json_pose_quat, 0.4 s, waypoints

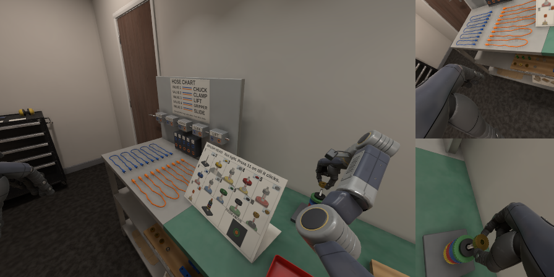R 625 -503 196, -1 0 -100, 100 -2 -1, 12, tips 15 28 124, 15 65 125, 6 45 62, -10 42 56, -22 41 51. L 429 341 332, 0 0 -100, -100 0 0, 96, tips 15 12 123, 21 -106 124, 4 -106 125, -13 -107 122, -28 -104 102. Base. Camera 127 -8 594, 93 -9 -37, -9 -100 0
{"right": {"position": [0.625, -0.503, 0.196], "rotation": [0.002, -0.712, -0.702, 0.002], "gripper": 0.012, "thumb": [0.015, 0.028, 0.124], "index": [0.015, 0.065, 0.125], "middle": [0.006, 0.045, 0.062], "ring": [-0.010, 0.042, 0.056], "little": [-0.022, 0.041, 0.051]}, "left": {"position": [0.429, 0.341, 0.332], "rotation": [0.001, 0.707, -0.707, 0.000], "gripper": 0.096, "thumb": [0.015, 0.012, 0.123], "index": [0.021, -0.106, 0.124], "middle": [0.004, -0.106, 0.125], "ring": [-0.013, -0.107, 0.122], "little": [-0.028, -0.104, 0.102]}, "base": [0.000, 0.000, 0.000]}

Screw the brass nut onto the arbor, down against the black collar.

{"right": {"position": [0.626, -0.503, 0.192], "rotation": [0.000, -0.712, -0.702, 0.002], "gripper": 0.000, "thumb": [0.017, 0.040, 0.121], "index": [0.018, 0.053, 0.122], "middle": [0.006, 0.045, 0.063], "little": [-0.021, 0.041, 0.051]}}
